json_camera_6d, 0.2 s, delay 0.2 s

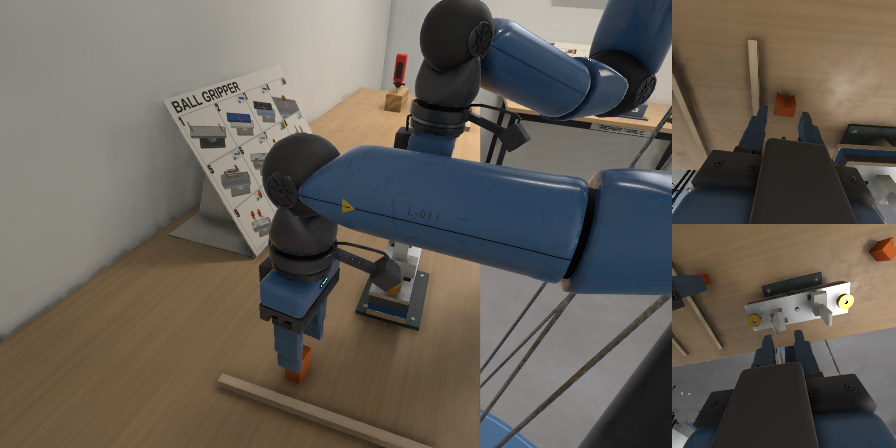R 113 -11 516, -7 85 52, 34 -47 81, 30. L -42 145 458, -6 85 53, 41 -46 79, 45. Base. Camera 426, 6 -85 -52
{"right": {"position": [0.113, -0.011, 0.516], "rotation": [-0.938, -0.231, 0.259, 0.341, -0.472, 0.813], "gripper": 0.030}, "left": {"position": [-0.042, 0.145, 0.458], "rotation": [-0.908, -0.265, 0.324, 0.414, -0.460, 0.785], "gripper": 0.045}, "base": [0.000, 0.000, 0.000]}

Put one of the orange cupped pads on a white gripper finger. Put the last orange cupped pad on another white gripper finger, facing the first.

{"right": {"position": [0.113, -0.048, 0.562], "rotation": [-0.866, -0.306, 0.395, 0.496, -0.431, 0.754], "gripper": 0.037}, "left": {"position": [-0.043, 0.152, 0.462], "rotation": [-0.908, -0.265, 0.324, 0.414, -0.460, 0.786], "gripper": 0.042}, "base": [0.000, 0.000, 0.000]}
